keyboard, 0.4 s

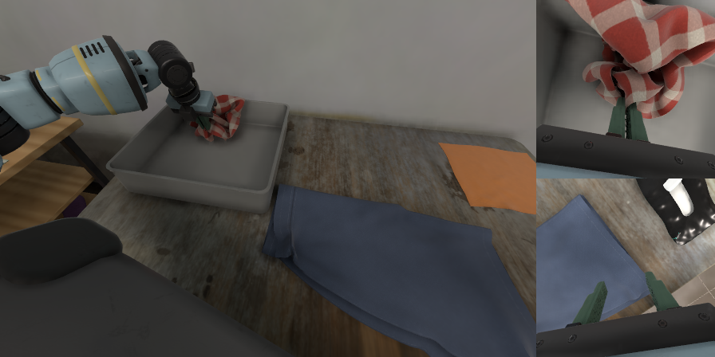R 416 312 27, 13 98 17, 80 0 -60, 59. L -191 362 535, 7 93 35, 98 0 -19, 4. Base. Head 26 49. Camera 1187, 0 75 66, 100 0 0

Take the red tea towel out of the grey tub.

L> d4 r72 s6 i2 l1 x4
